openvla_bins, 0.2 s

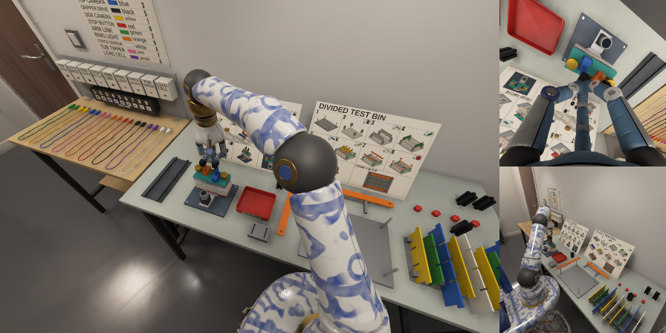R -118 -27 670, 1 66 75, -94 -26 24, 0, tips 0 -6 146, 5 3 147, -5 3 147. Base. Camera 1478, 0 -67 -75

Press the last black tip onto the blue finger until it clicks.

129 130 130 128 128 128 62 128 128 128 128 128 128 128 128 128 128 128 128
